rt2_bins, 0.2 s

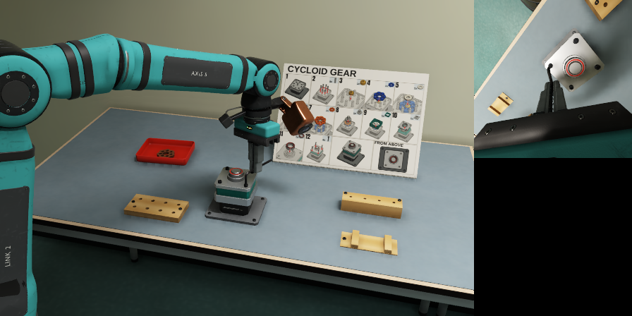R 533 -442 137, -12 -1 -99, 61 79 -8, 4. Camera -499 -557 749, 86 14 -49, 15 -99 -1

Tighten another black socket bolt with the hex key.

0 126 127 127 128 128 109 254
